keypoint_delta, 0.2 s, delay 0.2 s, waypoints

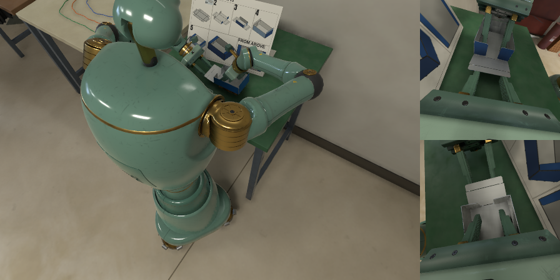R 17 896 848, -46 82 32, 57 0 82, 40. L -62 907 899, 71 50 -49, -57 0 -82, 44. Base. Camera 942, -5 86 50, 100 6 0

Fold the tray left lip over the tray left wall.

R499510500500500500500501500 L508482496499501501499501501 B500500500
